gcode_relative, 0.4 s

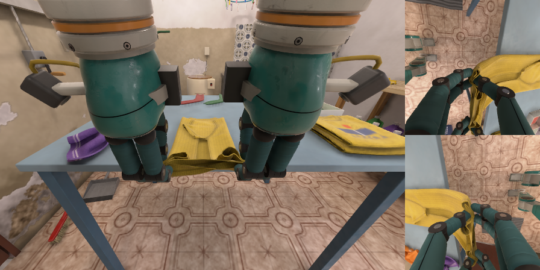R 361 -65 115, 26 0 -97, -97 0 -26, 0, tips 0 -10 146, 12 5 148, -12 6 147. L 362 62 112, 27 0 -96, 96 0 27, 0, tips 0 8 147, 12 -7 148, -12 -7 147. Base. Head 0 29. Camera 199 0 248, 88 0 -48, 0 -100 0

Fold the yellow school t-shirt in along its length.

T1 G91 G1 X-16.6 Y-0.6 Z19.8 A-0.2 B5.5 C0.0 S0.0
T2 G91 G1 X-17.6 Y-0.1 Z20.0 A0.1 B5.5 C0.0 S0.0
